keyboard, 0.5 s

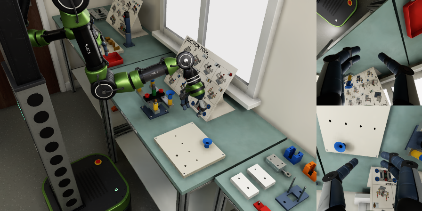R 148 811 964, -3 100 3, -69 -4 72, 52, tips 0 -35 146, 12 34 146, -12 34 147. L -300 782 1388, 24 96 10, 16 -14 98, 42, tips 0 30 145, 12 -29 146, -12 -29 146. Base. Camera 970, 0 63 78, 100 1 0

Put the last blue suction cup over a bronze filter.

R> d51 f53 s71 k1 l1
